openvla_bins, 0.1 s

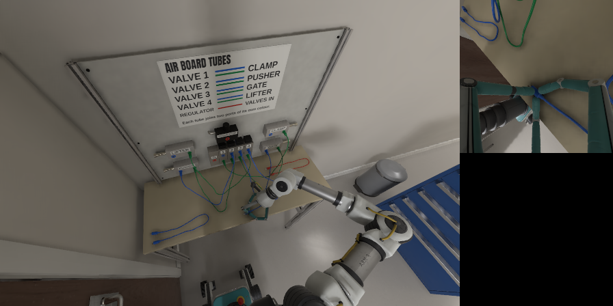R 79 313 853, -50 65 57, 79 8 61, 11, tips 0 -11 166, 11 5 167, -11 6 167. Base. Head -16 53. Camera 862, 0 -59 -80

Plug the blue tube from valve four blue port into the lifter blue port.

128 128 128 128 128 128 0 128 128 128 128 128 128 128 128 128 128 128 128 128 128
